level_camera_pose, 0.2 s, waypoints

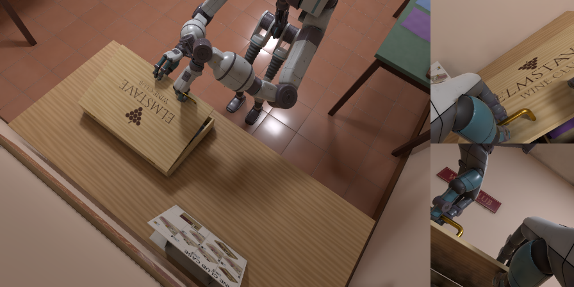R -180 1165 861, -52 49 -70, -29 -87 -39, 14, tips 22 41 153, 30 75 155, 6 75 155. L -56 1142 751, 5 100 6, 60 -7 80, 1, tips 21 -47 154, 30 -69 155, 6 -69 155. Base. Camera 2197, 7 91 40, 100 -8 0
R455791465448549430471413461014t500500500i500500500m500500500 L486785438505600506560493580001t500500500i500500500m500500500 B500500500

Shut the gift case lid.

R455791465448549430471413461000t501505499 L486785438504600505560493580000t502483493i499517494m500505496
